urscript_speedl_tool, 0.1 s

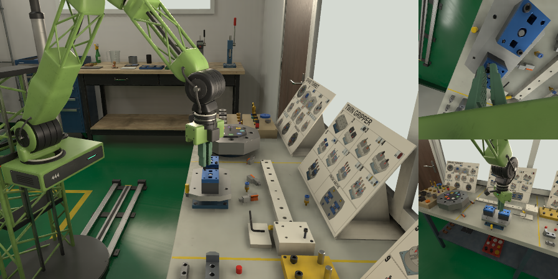R -13 412 869, -1 100 -1, 73 1 68, 9. Camera 535, 0 35 94, 100 0 0

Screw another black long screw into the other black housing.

speedl(in_tool([0.004, 0.003, 0.027, 0.00, 0.00, 0.00]), a=5)
rq_move(236)
